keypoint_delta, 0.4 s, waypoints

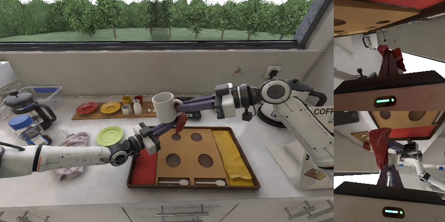R 56 283 375, -86 41 30, -33 -2 -94, 14. L 33 397 416, 80 -4 60, -60 -1 80, 2. Base. Head -3 39. Camera 522, 0 63 78, 100 0 0

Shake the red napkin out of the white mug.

R502498500493496488502497513 L499501499503502496498502503 B500500500
